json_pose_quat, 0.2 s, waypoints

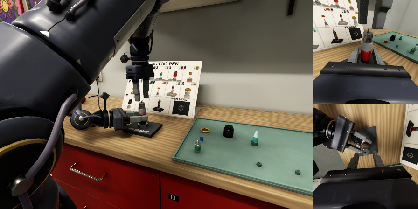R 543 -99 142, 0 0 -100, 99 -16 0, 44. L 543 -98 61, 73 -68 -9, -68 -73 0, 42. Base. Camera 16 -403 288, 87 40 -29, 41 -91 -3
{"right": {"position": [0.543, -0.099, 0.142], "rotation": [0.002, -0.761, -0.649, 0.001], "gripper": 0.044}, "left": {"position": [0.543, -0.098, 0.061], "rotation": [0.247, 0.687, -0.271, 0.628], "gripper": 0.042}, "base": [0.000, 0.000, 0.000]}

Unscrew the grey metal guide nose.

{"right": {"position": [0.543, -0.100, 0.098], "rotation": [0.002, -0.833, -0.553, 0.000]}, "left": {"position": [0.543, -0.097, 0.061], "rotation": [0.248, 0.683, -0.270, 0.632]}, "base": [0.000, 0.001, 0.000]}
